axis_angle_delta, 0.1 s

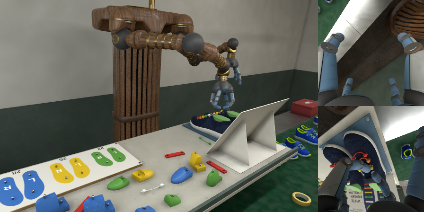R 501 245 108, 28 -24 -93, 92 35 18, 12, tips 0 -15 163, 146 0 158, 0 16 163, -144 0 159. L 267 606 219, 0 0 -100, 0 -100 0, 195, tips 0 110 179, 110 0 179, 0 -110 179, -110 0 179. Base. Camera 1336 -947 557, -74 60 -31, 62 79 4

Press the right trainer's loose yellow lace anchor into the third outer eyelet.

right position: 0.1 0.0 -0.3; rotation: 0.57 0.69 -0.45 0.1; gripper: 0.2; thumb: 0.0 0.5 0.0; index: 0.0 0.0 0.1; middle: 0.0 -0.5 0.0; ring: -0.3 0.0 -0.2
left position: 0.0 -0.1 0.0; rotation: 0.84 0.49 -0.23 0.1
base: 0.0 0.0 0.0
